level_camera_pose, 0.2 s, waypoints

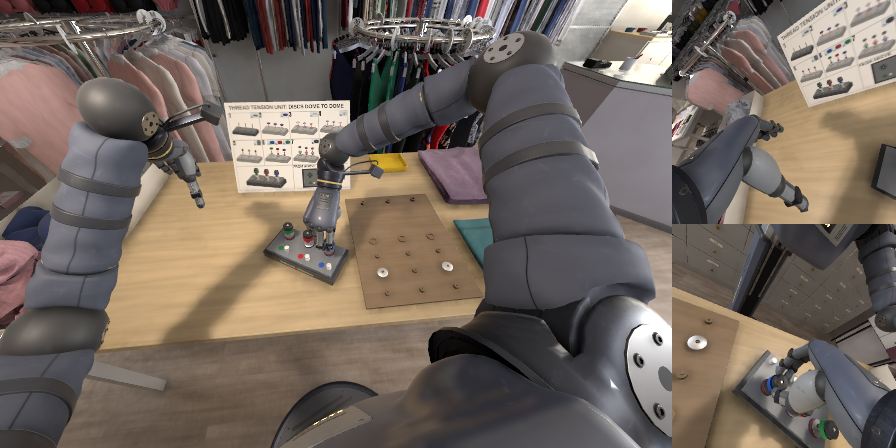R -17 456 359, 0 100 0, -28 0 -96, 18, tips 15 30 124, 24 63 125, 6 64 125, -10 43 56, -22 42 51. L -305 308 391, 0 100 0, 47 0 -88, 96, tips 15 12 123, 21 -106 124, 4 -106 125, -13 -107 122, -28 -104 102. Base. Camera 545, 0 74 67, 100 0 0
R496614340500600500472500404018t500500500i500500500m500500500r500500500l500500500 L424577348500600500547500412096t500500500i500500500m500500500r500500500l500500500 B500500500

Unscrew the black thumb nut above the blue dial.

R496614340500600500475500403003t499513496i499496499m500494498r499500500
